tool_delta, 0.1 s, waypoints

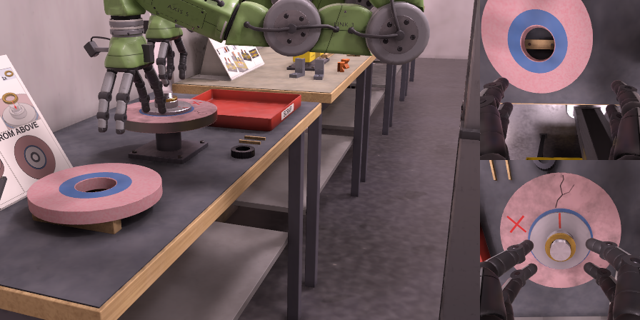R -181 246 1344, 1 100 0, -36 1 -93, 66, tips 18 -41 147, 18 41 146, -18 41 147, -18 -40 147. L -204 258 1016, 0 100 0, 37 0 93, 126, tips 18 74 147, 18 -74 147, -18 -74 147, -18 74 147. Base. Camera 439, -1 33 95, 100 2 0

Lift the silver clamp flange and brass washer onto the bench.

R492501518499499499501t500499500i500501500m500500500r500499499 L500500501500500500500 B500499500
